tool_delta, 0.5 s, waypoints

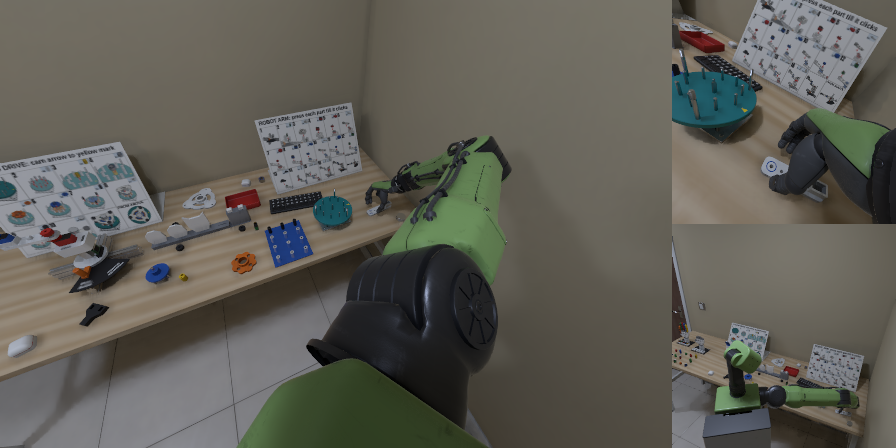R 151 634 627, -18 98 -12, -51 2 86, 44, tips 15 18 125, 24 76 126, 6 77 126, -10 40 66. Base. Head -58 50. Camera 674, 0 77 64, 100 0 0

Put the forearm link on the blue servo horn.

R494500526496475503501t500500500r500500500 B500500500
